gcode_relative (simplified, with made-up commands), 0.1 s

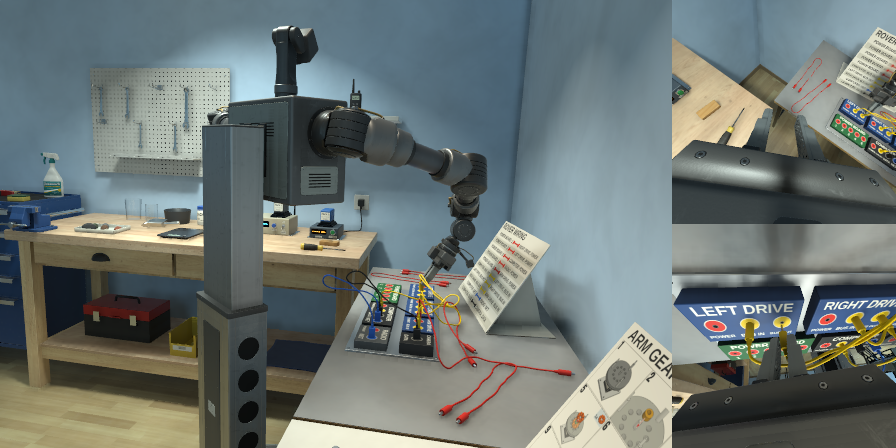R 488 -166 81, -45 31 -84, -57 -82 0, 10. L 474 366 425, 64 -29 -71, -42 -91 0, 32. Base. Camera -670 -1163 513, 61 78 -16, 79 -61 3

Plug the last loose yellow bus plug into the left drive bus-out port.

T1 G91 G1 X-1.1 Y0.2 Z-1.5 A0.2 B-0.1 C0.0 S0.0
